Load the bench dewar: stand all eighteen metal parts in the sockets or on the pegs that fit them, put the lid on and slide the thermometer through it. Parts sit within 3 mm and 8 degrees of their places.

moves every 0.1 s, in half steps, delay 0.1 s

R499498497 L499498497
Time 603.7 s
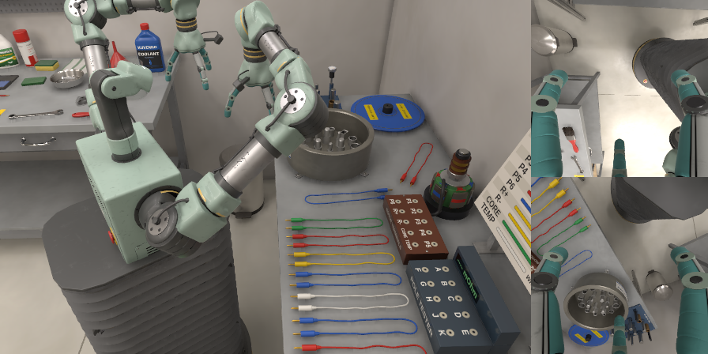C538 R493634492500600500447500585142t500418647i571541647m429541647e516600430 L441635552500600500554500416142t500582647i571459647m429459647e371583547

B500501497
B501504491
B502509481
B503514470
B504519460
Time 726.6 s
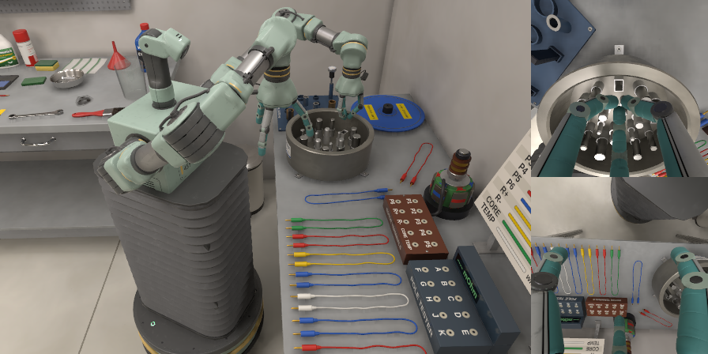C538 R505634464499600500545500589142t500418647i571541647m429541647e464600413 L568679562500600500597500475006t500511647i509495646m491495647e515615608

L496492500
L495482502
L491472514t500508500i508495500m492496500
L483466528t500511500i510494500m489494500
L472466552497494501500m491495500
L462474575495488502500
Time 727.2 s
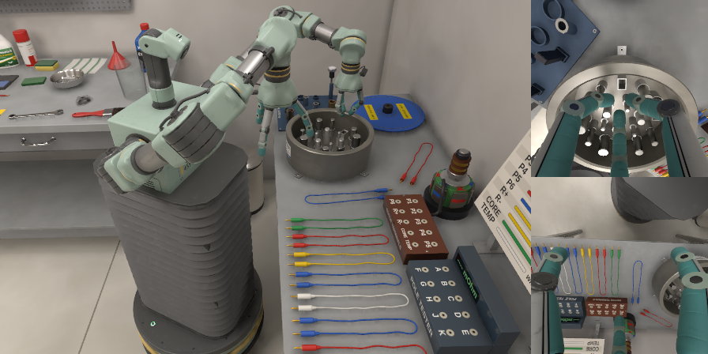C538 R505634464499600500545500589142t500418647i571541647m429541647e464600413 L567676564500600500597500475019t500518647i514492646m486492647e513614610

L454482596494480504500e448542572
L449490609492474505500
L450496612493470508500
L454502607493472508500
L458512597493474508500e454570555
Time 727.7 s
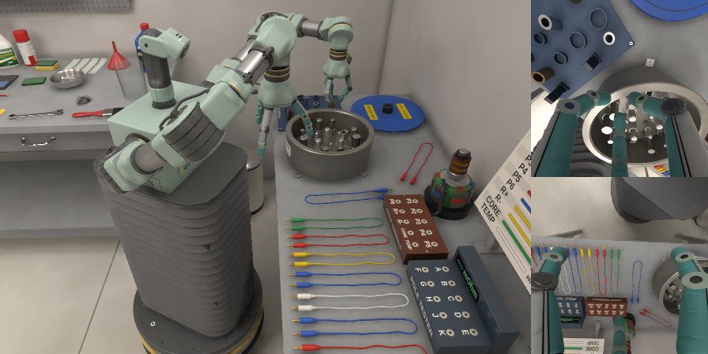C538 R505634464499600500545500589142t500418647i571541647m429541647e464600413 L558673584497600494599502490029t500522647i519489646m481489647e502622624

L462534580496482505500
L467558560499488504500
L476576536
L484580515501498503500
L490572503
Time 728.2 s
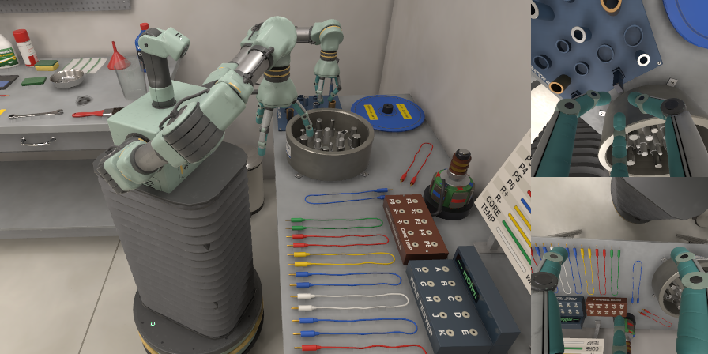C538 R505634464499600500545500589142t500418647i571541647m429541647e464600412 L552682597495599491600505500029t500522647i519489646m481489647e493635634

L494558498
L496542499
L496530499
L496518499
hold
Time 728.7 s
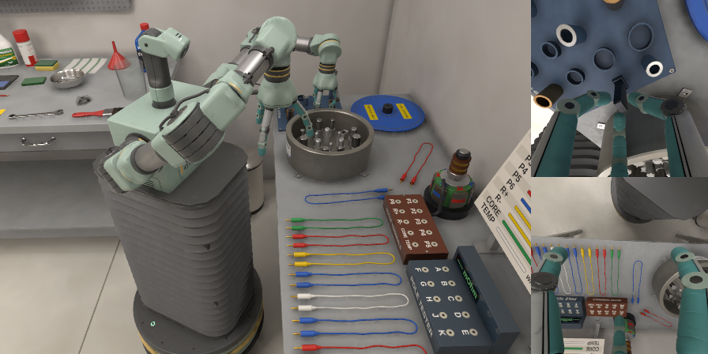C538 R505634464499600500546500589142t500418647i571541647m429541647e464600412 L552693597495599491600505500029t500522647i519489646m481489647e492639635

L496500499
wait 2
L497496501
L497498503t500496500i497502500m504502500
Lt500495500i496502500m505503500
Lt500495500i496502500m505503500
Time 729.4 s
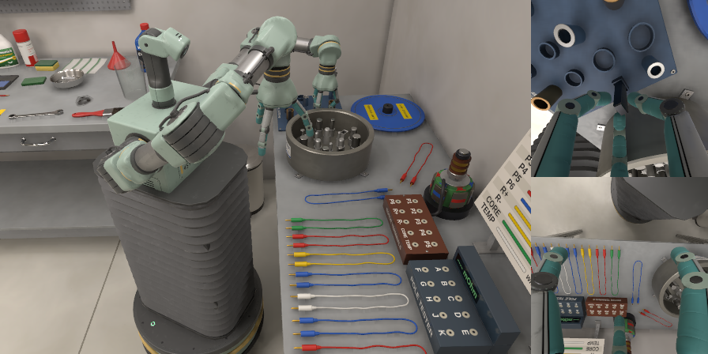C538 R505634464499600500545500589142t500418647i571541647m429541647e464600413 L552694597495599491600505500025t500520647i518490646m482490647e492639635

Lt500495500i496502500m505503500
Lt500499500i499501500m502501499
Lt500494497i493504496m509505495
Lt500490494i487508492m514509491
Lt500487493i485509491m516510490
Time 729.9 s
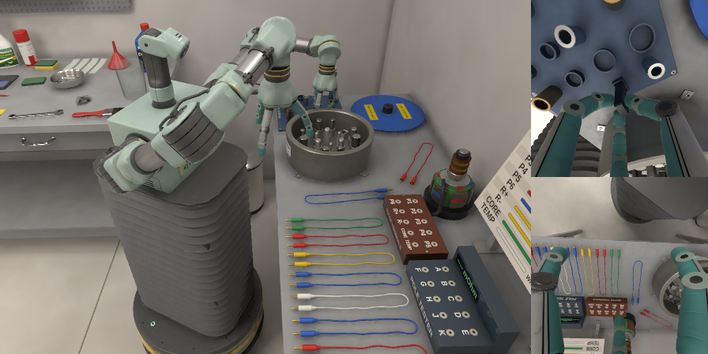C538 R505634464499600500545500589142t500418647i571541647m429541647e464600413 L552694598495599491600505500014t500516646i513492645m488492646e492639635

Lt500487493i490508494m513510492
Lt500486493i494508496m511511492
Lt500485493i496508497
Li495509496m511512492
Lt500485492
Lt500484492i495510495m511513491
Lt500484491m511514491
L496492500t500483491i495511495m512514490
L494486500t500484491
L494476500m511514490
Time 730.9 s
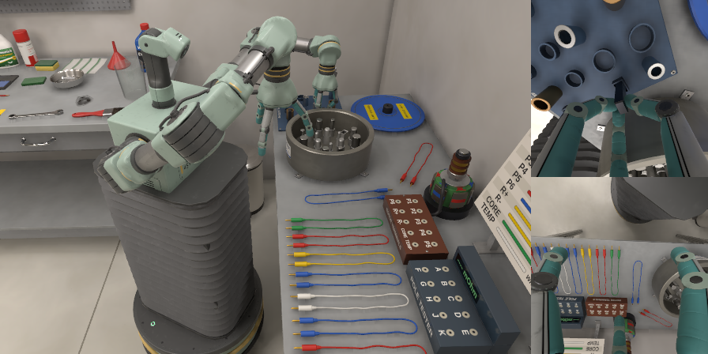C538 R505634464499600500545500589142t500418647i571541647m429541647e464600412 L552694598495599491600505501008t500515646i507494643m491493645e492639635

L494464498i496511495e505504498
L494450498
L494438498m510514491
L495424496
L497412497t500482491i496509496m508514492
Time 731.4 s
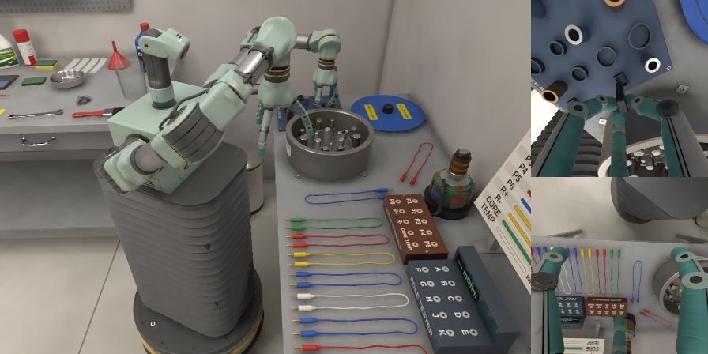C538 R505634464499600500545500589142t500418647i571541647m429541647e464600413 L551688597495599491600505500008t500516646i508495643m492494644e492638635

L495404492
L493400485t500480489i494510495m508510494
L489406466500506500500t500482490i491512493m508504496
L484420445500514500500e516444474
L478442426500524500500t500485491i491514492m508503496
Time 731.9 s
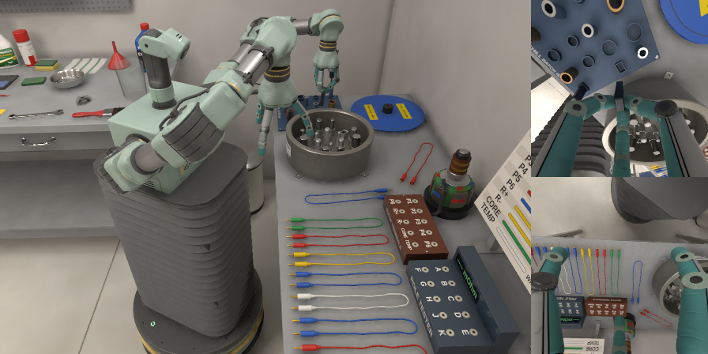C538 R505634464499600500545500589142t500418647i571541647m429541647e464600413 L551670596495599491600505500008t500514645i511494645m491501643e493629632

L473464411500532500500t500486492i492514493m507502497
L471482404500538500500i493513493m506502497
L471492400498542499500m505502498
L470496397498544499500t500487492i491512492m504502498
L470498397498546499500t500486492i490512492m503502498
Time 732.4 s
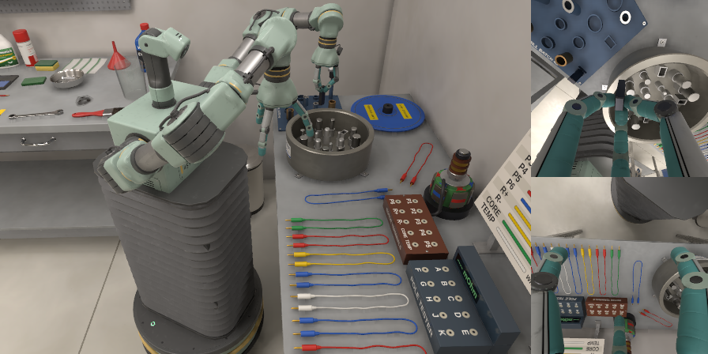C538 R505634464499600500545500589142t500418647i571541647m429541647e464600413 L547663579493600493598506479008t500513645i513495645m492499643e498620626

L470496395498548499500
L472496396498548499500t500485491i487513490m504503497e539460446
L470494395498546499500
L469494395498544499500i486514489m505504497
L469494395498540499500t500484491
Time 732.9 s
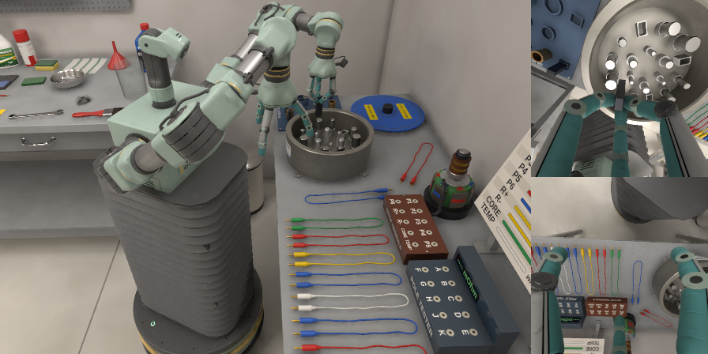C538 R505634464499600500545500589142t500418647i571541647m429541647e464600413 L542663559491600496586506449007t500512645i514495645m493498643e505612617

L470496395498536499500i485514489
L473504400498526499500t500485491m505503498e541470430
L476516410497516501500
L478532426497508501500
L484546445
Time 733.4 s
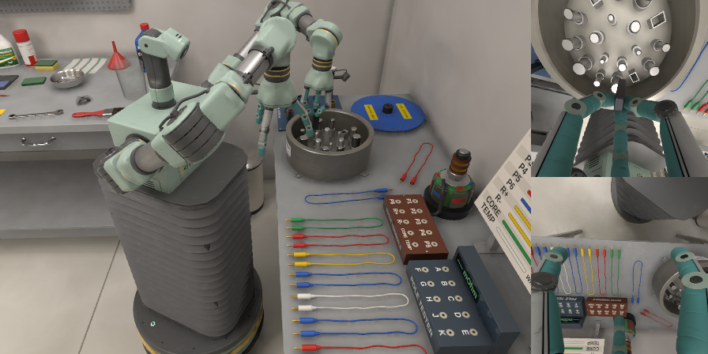C538 R505634464499600500545500589142t500418647i571541647m429541647e464600413 L537663538490600498572506431007t500512645i514495645m493498644e512604603

L490554464t501486492i486514489m504502498
L492554480
L495548490t501486492m503501499
L496540494
L499530497
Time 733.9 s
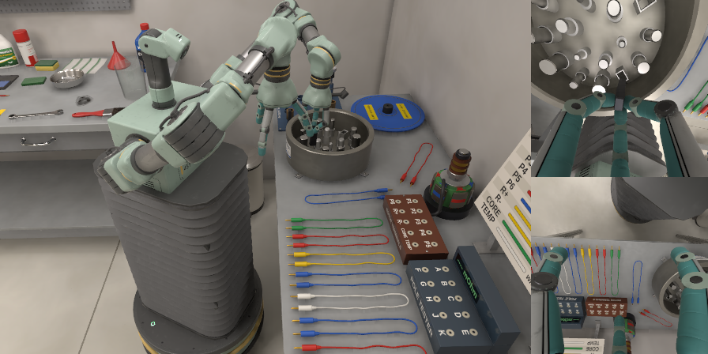C538 R505634464499600500545500589142t500418647i571541647m429541647e464600413 L535674531490599497571506430007t500513645i514495645m493498644e517606598

L498522499t501487493i487514490m502501499
L498514499
hold
Lt501487492i487513490m501500499
Lt501487492
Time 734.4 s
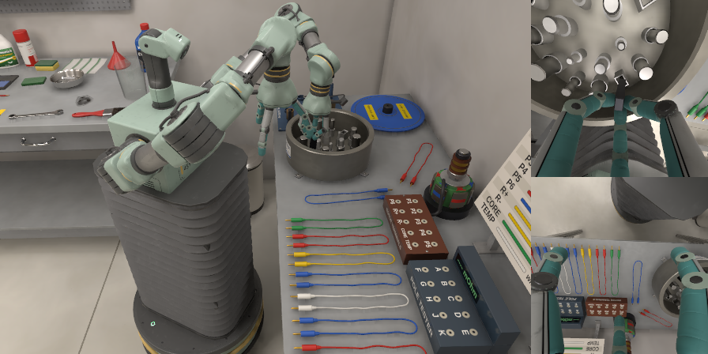C538 R505634464499600500545500589142t500418647i571541647m429541647e464600413 L535679531490599497571505430008t500513645i514495645m493497644e519608598

Lt501487493
Lt501485491i484514488m503501499
Lt501484491i483515487m504501499
L496490499t501484491
L496484499t501485491i484515488
